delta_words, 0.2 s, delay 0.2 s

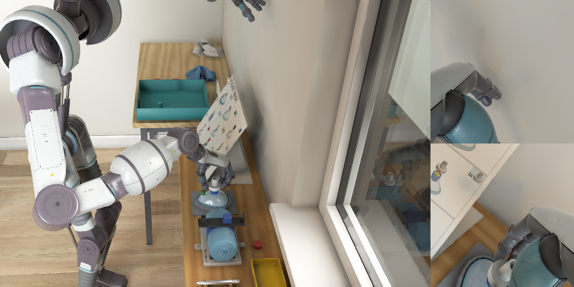R 35 1044 1356, 2 100 2, 96 -3 29, 37, tips 21 28 153, 34 85 154, 9 86 154. L 154 494 1610, 79 57 -22, -29 4 -96, 119, tips 21 13 152, 30 -130 154, 6 -130 154. Camera 1131, 2 54 84, 100 -4 0

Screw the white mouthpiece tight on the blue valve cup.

R down 2 near 2 tipnear 1 cw 40 close 15t501519496i499493498m500490497 L right 0 tipaway 0
